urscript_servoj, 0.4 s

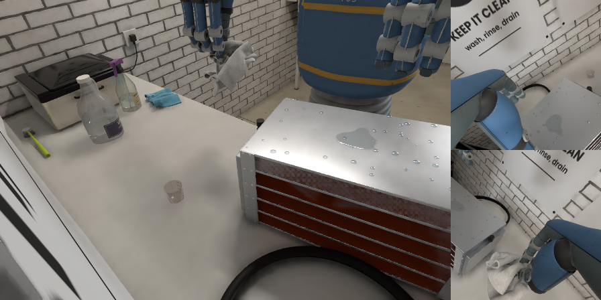R joints 156 2 15 119 -3 -2 -10, 629 -114 361, 0 -1 -100, 92 40 0, 0, tips 30 65 195, 37 97 200, 8 82 198, -22 85 194. L joints 170 6 -5 125 -4 -8 -4, 599 324 425, 0 0 -100, -100 0 0, 154, tips 26 17 196, 37 -167 198, 7 -168 200, -22 -169 194. Torso joints 330. Camera 1143 450 595, -52 -60 -61, -70 71 -11
servoj([2.7289, 0.0342, 0.2563, 2.0715, -0.0597, -0.0380, -0.1790]) # right
rq_move(255) # right
set_thumb([0.030, 0.065, 0.195]) # right
set_index([0.037, 0.097, 0.200]) # right
set_middle([0.008, 0.082, 0.198]) # right
set_ring([-0.022, 0.085, 0.194]) # right
servoj([2.9635, 0.1089, -0.0875, 2.1742, -0.0630, -0.1356, -0.0773]) # left
rq_move(0) # left
set_thumb([0.026, 0.017, 0.196]) # left
set_index([0.037, -0.167, 0.198]) # left
set_middle([0.007, -0.168, 0.200]) # left
set_ring([-0.022, -0.169, 0.194]) # left
set_torso([0.330])

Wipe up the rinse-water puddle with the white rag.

servoj([2.7275, 0.0547, 0.2719, 2.0605, -0.0681, -0.0572, -0.1880]) # right
set_thumb([0.030, 0.089, 0.186]) # right
set_index([0.036, 0.074, 0.192]) # right
set_middle([0.008, 0.076, 0.195]) # right
set_ring([-0.022, 0.084, 0.194]) # right
servoj([2.9646, 0.1088, -0.0876, 2.1758, -0.0628, -0.1342, -0.0771]) # left
